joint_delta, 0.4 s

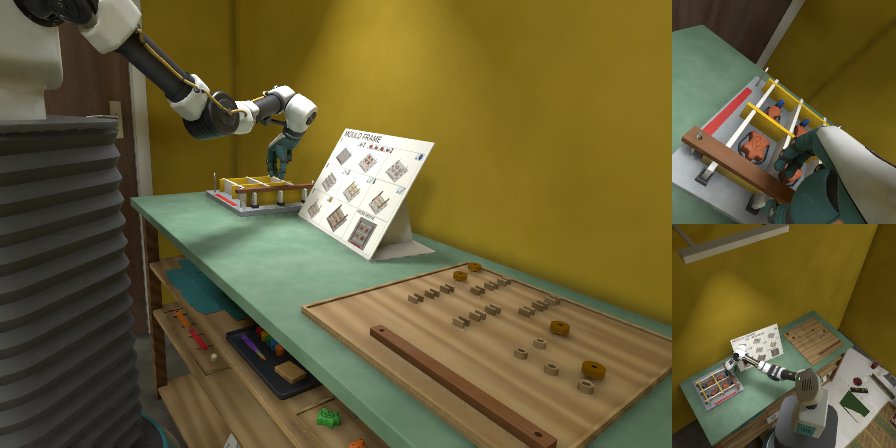R joints 44 17 60 46 -83 -56, 611 -281 900, 0 3 -100, 65 76 3, 32, tips 15 23 124, 24 70 126, 7 70 126, -10 41 65, -21 39 59. Torso joints 395. Base. Camera -639 -818 1126, 93 25 -27, 28 -96 5

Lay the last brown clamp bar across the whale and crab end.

R499502502503498500500t500499500i500501500m500500500r500500500l500500500 B498499496
